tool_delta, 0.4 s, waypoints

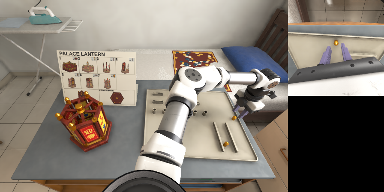R 477 581 424, 0 100 0, 23 0 -97, 32. Base. Head 0 47. Camera 645, 0 73 68, 100 0 0

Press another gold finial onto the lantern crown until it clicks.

R501500508500500499500
